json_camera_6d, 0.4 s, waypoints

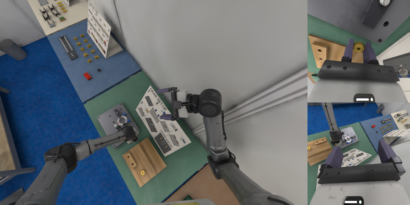R 35 6 508, -87 2 50, -13 -98 -18, 94. L -146 246 906, 0 36 93, 64 -71 28, 29. Base. Camera 990, 0 -36 -93
{"right": {"position": [0.035, 0.006, 0.508], "rotation": [-0.481, 0.217, -0.850, -0.129, -0.976, -0.176], "gripper": 0.094}, "left": {"position": [-0.146, 0.246, 0.906], "rotation": [-0.765, -0.600, 0.234, 0.644, -0.713, 0.279], "gripper": 0.029}, "base": [0.000, 0.000, 0.000]}

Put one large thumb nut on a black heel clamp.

{"right": {"position": [0.035, 0.005, 0.507], "rotation": [-0.483, 0.212, -0.849, -0.129, -0.977, -0.171], "gripper": 0.094}, "left": {"position": [-0.166, 0.217, 0.886], "rotation": [-0.977, -0.199, 0.075, 0.213, -0.910, 0.356], "gripper": 0.001}, "base": [-0.001, 0.000, 0.000]}
